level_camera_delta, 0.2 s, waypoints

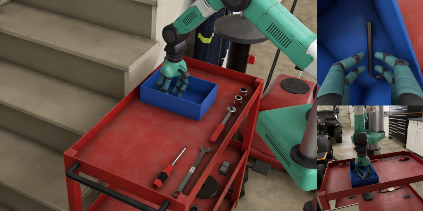R 89 911 1359, 0 100 0, -85 0 -53, 21, tips 18 -19 146, 18 19 146, -18 19 146, -18 -19 146. Camera 1713, 3 58 81, 100 -4 0

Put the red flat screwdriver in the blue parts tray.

R500465500500500500501t500500500i500501500m500501500r500500500
